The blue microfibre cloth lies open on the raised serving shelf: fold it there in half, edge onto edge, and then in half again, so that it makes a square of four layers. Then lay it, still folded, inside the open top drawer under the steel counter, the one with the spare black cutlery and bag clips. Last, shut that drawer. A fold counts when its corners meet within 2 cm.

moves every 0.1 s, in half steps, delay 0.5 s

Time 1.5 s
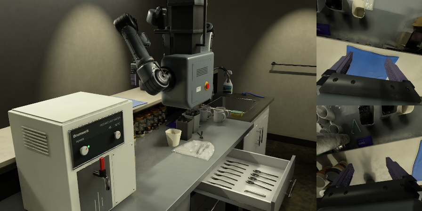C516 R521580795500600500444500417094e584507755 L468586704500600500444500417094e458494628

hold
R500494500 L500494500
R500482500e500482500 L500482500e500482500
R500466500e500464500 L500466500e500464500
R500454502e500456500 L500454502e500456500
R500448500e498454498 L500448500e502456498
R500452500e498454498 L500452500e502456498
R500458500e500458500 L498458500e500458500
R500466500e502462502 L500466500e498460502
R500476500e503470505 L500476500e495468503
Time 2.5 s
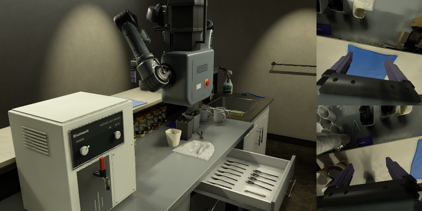C516 R521574795500600500444500417094e584503755 L468580704500600500444500417094e458490628

hold
hold
hold
R500498500 L500498500
hold
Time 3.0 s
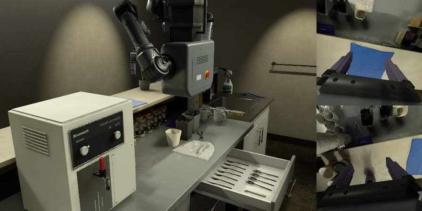C516 R521563795500600500444500417094e583491755 L468568704500600500444500417094e458478628

B503501500
B512504500
B527509500
B541513500
B549516500
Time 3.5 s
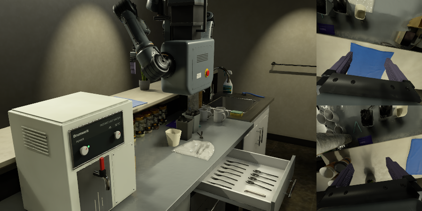C516 R521562795500600500444500417094e584490755 L467568704500600500444500417094e458477628

B549516500
B542514500
B530510499
B515505499
hold
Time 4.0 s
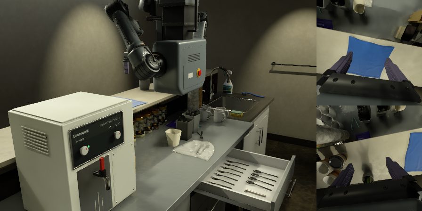C516 R508562799500600500444500417094e573490758 L454568708500600500444500417094e447476631

hold
hold
hold
hold
hold
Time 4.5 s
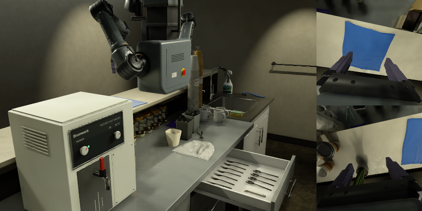C516 R490562804500600500444500417094e553489764 L436568713500600500444500417094e427477637

R502500500
R506500501500502502500
R510502503498502502500
R516504504497504504500
R519506505497504506500e522508499
R524508504495504505500e525508498
R526510504493506507500e529514498
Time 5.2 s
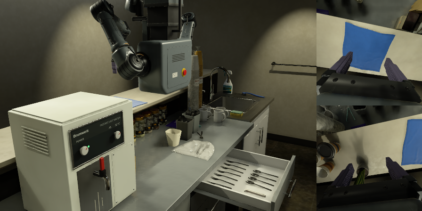C516 R491562804500600500444500417094e554490764 L437568713500600500444500417094e428476637

R528512502493508509500e535520499
R530516501493508509500e538524500
R528520500491506509500e540528502
R527524498490506511500e540532502
R525530494488506512500e542538502
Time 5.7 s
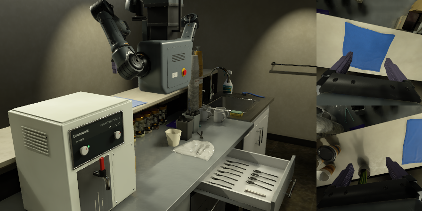C516 R496563805496600497441495419094e559492764 L437568713500600500444500417094e428476637

R520534489486504514500e542544504
R514538488485502516500e540548504
R507542483485500516500
R498544475483500516500
R488544472481498517500
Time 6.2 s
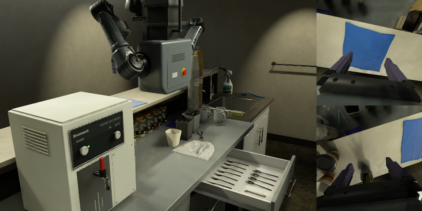C516 R504568805486598490437483424094e570499764 L437568713500600500444500417094e428476637

R478546468481494517500e516566515
R469544463483492518500e509572518
R460542456483488518500e501570518
R451538452483486518500e493564519
R441534447483482518500e482564524
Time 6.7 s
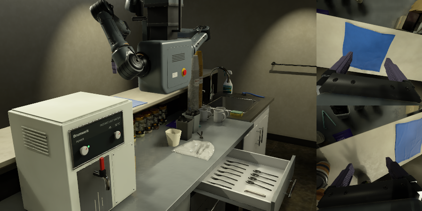C516 R506580800470592474440461430094e581516766 L437568713500600500444500417094e428476637

R436528442483480518500e472558524
R430520439485478516500
R429514435488476514500
R429508433490472515500e449542527
R431506433494470513500e443524526
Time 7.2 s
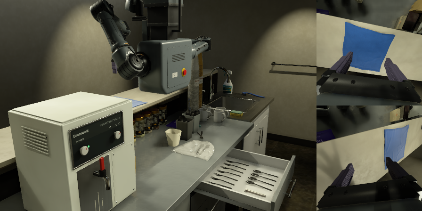C516 R495592788459580456456440433094e580535771 L437568713500600500444500417094e428476637

R433500437500468514500e437516527
R438500442504468513500e433508526
R441502449508466511500e428498521
R444502457514464512500e427486517
R449502464518464513500e427482515
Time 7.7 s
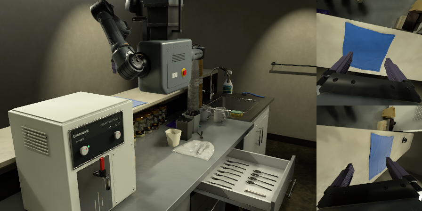C516 R478597772461568438479428434094e571546777 L437568713500600500444500417094e428476637

R454502473522464513500e429474514
R456504481526464512500e430462508
R463502488529466510500e435460502
R468500497531466509500e438454499
R471498506531468509500e444444494
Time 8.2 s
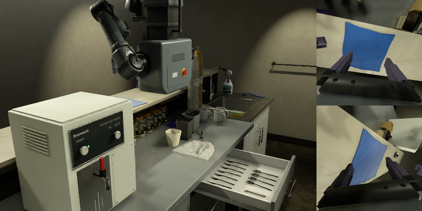C516 R461597757474568432511432428094e551547784 L437568713500600500444500417094e428477637

R474494512531470507500e449442490
R479492517532472505500e453444487
R481490521532472505500e462448486
R486488526530474503500e466446483
R488484528528478502500e472448482
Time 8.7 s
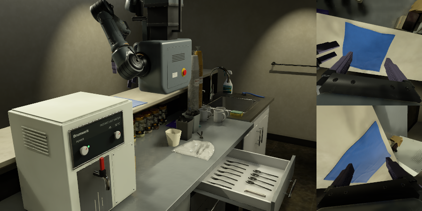C516 R450598752488582444543454423094e532537785 L437568713500600500444500417094e428476637

R489482531526482502500e477450480
R493482531524484500500e479452479
R493482531522484499500e483456479
R496482528520486499500e487464482
R496482524518490499500e490468484
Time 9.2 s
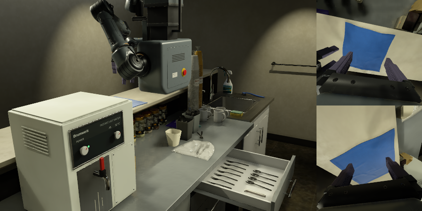C516 R444595758496596471567481429094e519519781 L437568713500600500444500417094e428476637

R499484522516492498500e492472485
R499486518512494500500e494478487
R498490512508496499500
R499494508
R499498504502498500500
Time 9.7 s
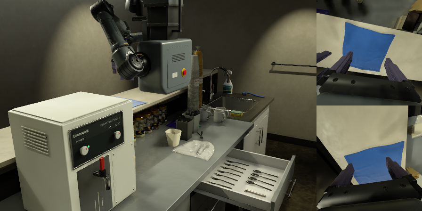C516 R442590766499599489577494436094e516509777 L437568713500600500444500417094e428476637

hold
hold
R496504501500500500460 L490508500500494500460
R491508503500500500460e489492492 L479514503500486500460
R485512504500500500460 L469522505500478500460
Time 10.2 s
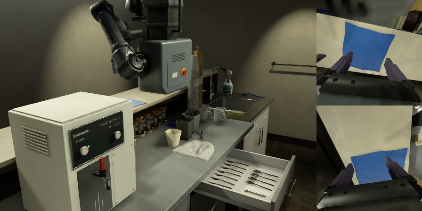C516 R441587770500600500580500440094e514504774 L437568713500600500444500417094e428476637

R483516504 L461526506500472500500
R479520505 L455532505500468500500
R475522506500500500460 L450534507500466500460
R472524508500502500463 L448536506500464500468
R470528510 L448536506500464500500
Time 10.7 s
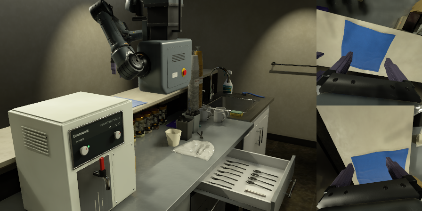C516 R440588770500600500580500440094e513504773 L435569713500600500448500414094e426478637

R466530509 L450534507502464500500
R464530509 L448534506502464502500
R464530509 L448534506500464502500
R466530509 L450536507500466500500
R466530509 L450536507500466500500
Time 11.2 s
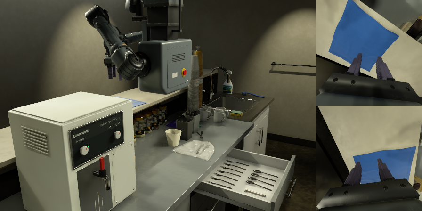C516 R434593772500600500580500440040e506506772 L422578715500600500477500403035e419484640

R464532509 L448536506500464500500
R466532509 L448534508500464500500
R471530508 L448534506500464502500
R475530506 L450536507502464502500
R479532507 L450536507502466500500
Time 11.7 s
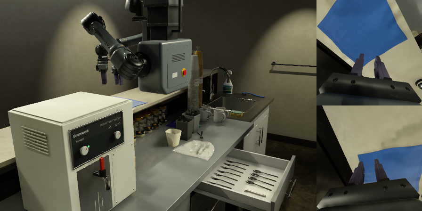C516 R425602775500600500580500440032e496511770 L408588717500600500511500401032e413493643

R485530506 L448534506500466500500
R489528504 L448534506500464500500
R493524505 L450536507500464500500
R495524503 L450538507500466502500
R496522501 L454546509502470502500e487560518
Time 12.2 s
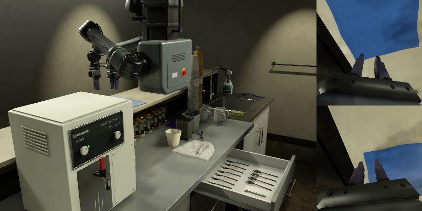C516 R416611777500600500580500440032e485519766 L393599719500600500547500412032e406505647

R498522502 L460556508502476500500
R497520504e495524503 L473556506500486500500
R497520504e495526503 L485550508500494502500e500550516
R498516502e496518501 L493542507
R498512500 L495534503
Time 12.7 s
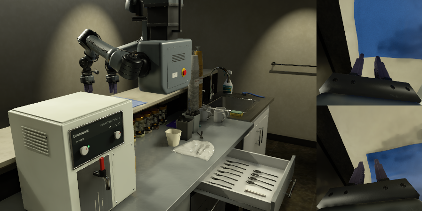C516 R413619778500600500580500440032e482523766 L379609721500600500574500432032e404518652

L496520501
hold
hold
hold
hold
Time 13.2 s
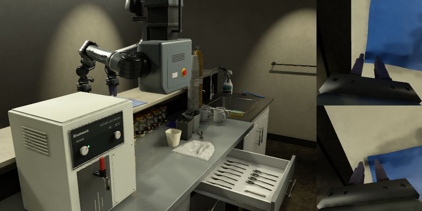C516 R413623779500600500580500440032e481528766 L374622722500600500580500440032e403529656

R500504498 L496502501
R500508498500502500500 L493504505500502498500
R500510498 L495504503
R500510498 L496504501
R500512498 L496504499
R502512498 L498504500
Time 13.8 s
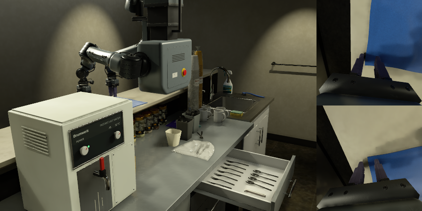C516 R413624779500600500580500440032e481528766 L373624722500600500580500440032e403531657

L500504498
L500504498
L500506498
hold
R503510496
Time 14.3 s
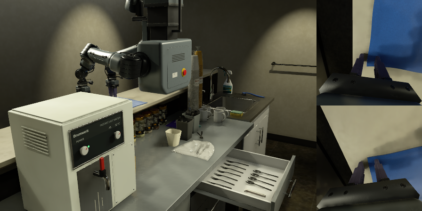C516 R412626779500600500579500439032e481529766 L372625723501600500579500439032e404532658

hold
hold
R500510498500500500492 L500506498500500500492
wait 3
R502510498500500502492 L502506498500500502492
hold
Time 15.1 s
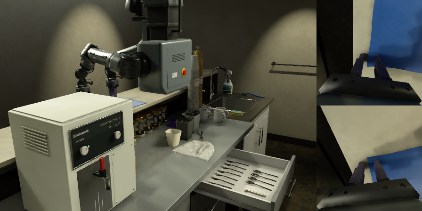C516 R413626779500600500579500439032e481529766 L371625723501600500579499439032e405533658

R502508500502500500493 L500506500502500500492
hold
R502510498500500500496 L500506498500500500496
hold
R502510498500500500497 L500506498500500502497
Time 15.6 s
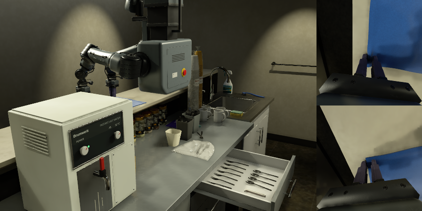C516 R412626778500600499579500439017e481530766 L371626723500600500579499439017e405533658

hold
L500506498500500500500
hold
hold
R505494497 L505488497
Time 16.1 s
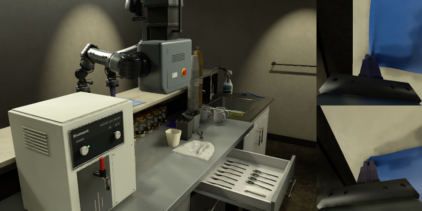C516 R412626778500600500579500439003e481529766 L371625723501600500579499439004e404533658

R511474492 L509468491e488480484
R518450487 L516448486e480466471
R527434482 L525436480
R539434471 L539434471
R550440463 L548440461e480438446
R559448456 L558448454
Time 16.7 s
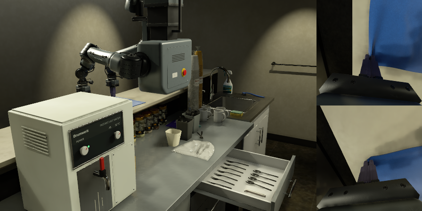C516 R413624778500600500579500439003e481529766 L372623723500600500579500439004e404532658

R564458453e558460515 L562458451
R568468450e557456509 L566468449
R571476448e555470510 L569476448
R573486446e554488514 L569486446e489474454
R571494446e550496516 L569494444e492478458
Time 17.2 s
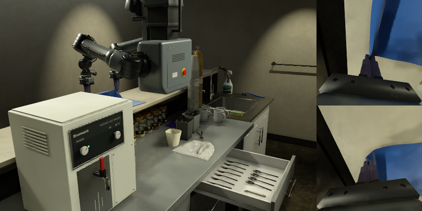C516 R423607770500600500579500439003e493519771 L382607715500600501579501439004e398518646

R573504446e545502513 L571504442e489490464
R571512448e541504512 L571512446e488500470
R566520451 L564520451e489506480
R557524458 L555524456e490508486
R543520468 L542520466
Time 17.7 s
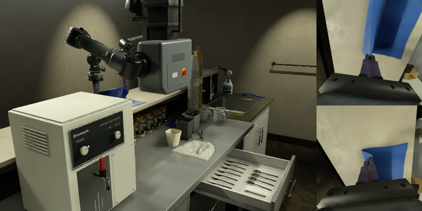C516 R442600756500600500579500439003e509510775 L400600701500600501579501439004e394509631

R530514478 L528514478
R514508490 L514508490
hold
hold
R502500500
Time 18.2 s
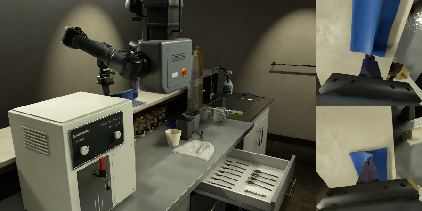C516 R459604743500600500579500439003e519512778 L418604687500600500579500439004e391509623

hold
R505504497 L505506497
R514514490 L514516490
R527528484 L525530484
R538538477 L534540479
